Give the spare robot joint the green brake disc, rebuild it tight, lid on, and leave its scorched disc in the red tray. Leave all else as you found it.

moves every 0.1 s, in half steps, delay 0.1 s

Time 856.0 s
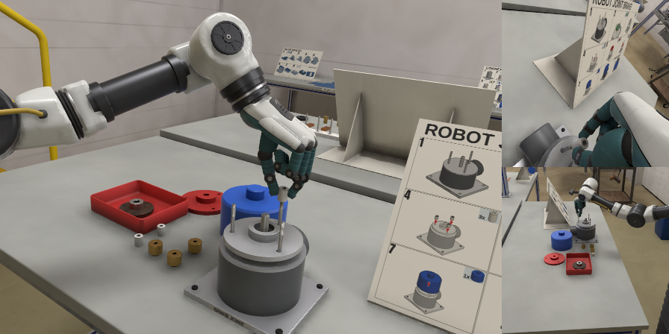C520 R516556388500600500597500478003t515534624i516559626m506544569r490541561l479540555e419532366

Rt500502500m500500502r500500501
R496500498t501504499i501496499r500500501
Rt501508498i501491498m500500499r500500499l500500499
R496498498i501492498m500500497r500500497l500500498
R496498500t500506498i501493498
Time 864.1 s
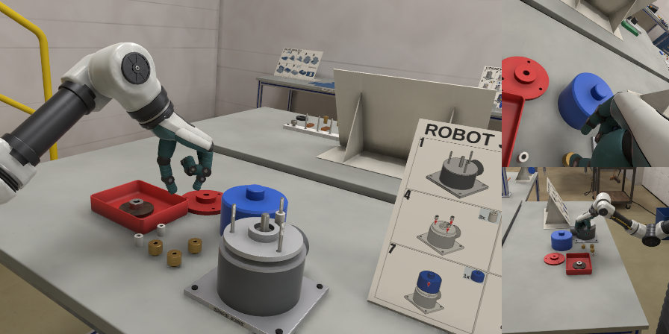C520 R475568413500600499586501551016t515525624i515569625m507543574r490540566l479539560e403558352

R450550525500484500500
R464552518500490500500
R479550508
R490540503
R496522500
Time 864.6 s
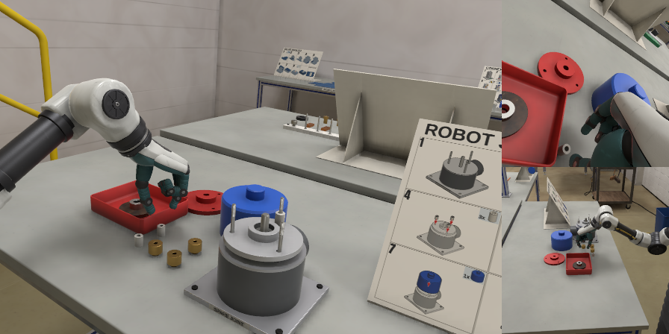C520 R465581418500600500580500560016t515525624i515569625m507543574r490540566l479539560e394566351

hold
R498496500500500500500
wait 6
R498498498
R498504498
R498508498
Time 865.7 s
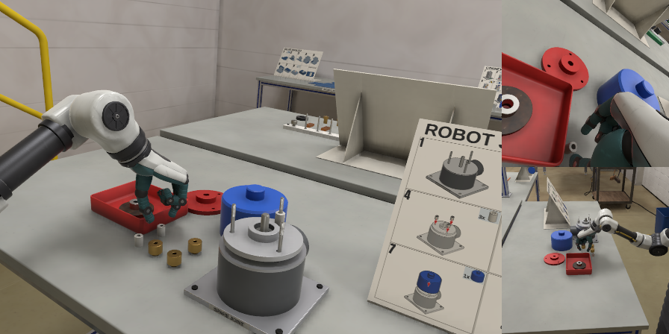C520 R464585418500600500580501560016t515525624i515569625m507543574r490540566l479539560e393567351

R496508498
R496508498
R496508498
R496510498
R498508500
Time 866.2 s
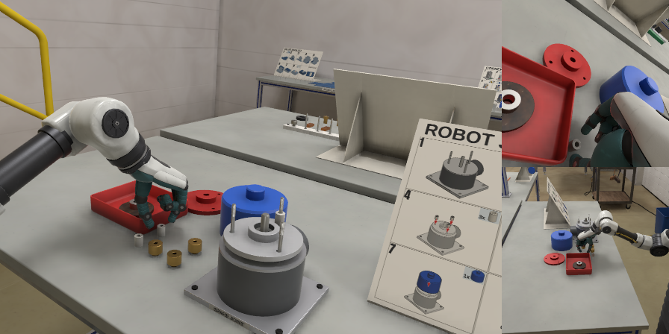C520 R464588418499600500580501560016t515525624i515569625m507543574r490540566l479539560e392567350

R498510500
R498508500
R496510498
hold
R498500500
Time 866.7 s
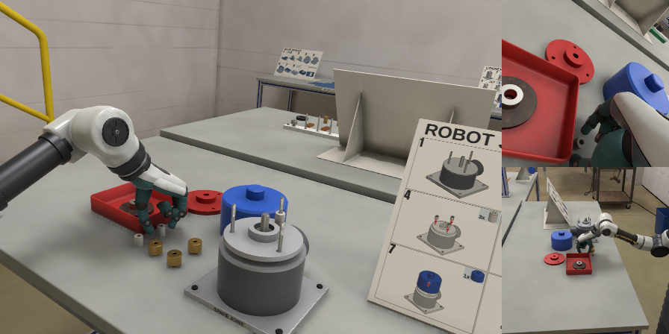C520 R464591418499600500580501560016t515525624i515569625m507543574r490540566l479539560e391568350

hold
R498496500
hold
Rt500509500i501491500
Rt500504499i500497499m500500499r500500499l500500499
Rt500503500i500497500m499500500r500501500l500499500
